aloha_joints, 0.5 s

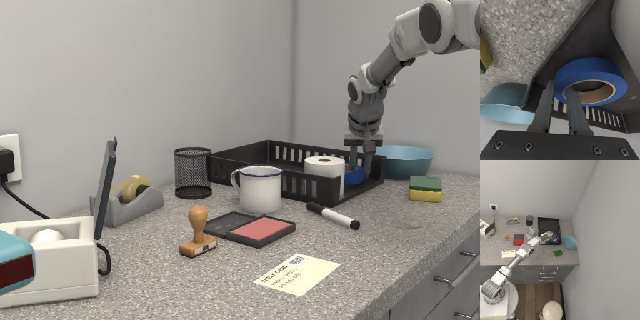R joints 37 81 -11 37 -4 33 26, 600 -553 31, 26 -46 -85, 87 50 0, 18. Torso joints 429. Camera 58 560 333, 61 -76 -22, -78 -63 0
[0.649, 1.406, -0.188, 0.642, -0.062, 0.580, 0.460, 0.23, 0.429]

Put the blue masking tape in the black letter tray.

[0.649, 1.430, -0.190, 0.624, -0.061, 0.572, 0.466, 0.13, 0.429]
